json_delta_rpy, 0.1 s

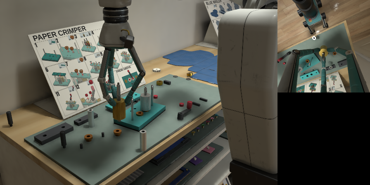R 392 30 151, -1 1 -100, 79 62 0, 29, tips 0 -21 199, 17 10 199, -19 11 199. Base. Camera -145 507 485, 64 -66 -40, -72 -69 -1

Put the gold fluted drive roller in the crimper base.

{"arm": {"position": {"x": 9.6, "y": -22.0, "z": 9.4}, "rotation": {"roll": -0.1, "pitch": -0.1, "yaw": 3.1}, "grip": 0.08}}
